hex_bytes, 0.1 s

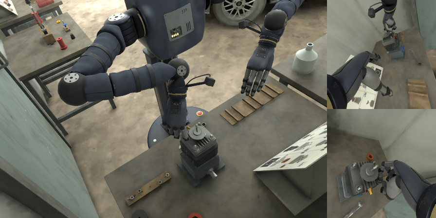R -43 685 493, 0 100 0, -23 0 -97, 0, tips 8 39 105, 27 56 108, 7 45 70, -10 41 63, -22 41 56. L 215 647 667, -14 98 -13, 50 18 85, 96, tips 15 14 122, 21 -109 123, 4 -109 124, -13 -109 121, -28 -107 100. Base. Camera 894, -12 74 66, 99 16 0

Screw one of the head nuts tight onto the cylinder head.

800800800800800800FFF800800800800800800800800800800800800800800800800800800800800800000800800800800800800800800800800800800800800800800800800
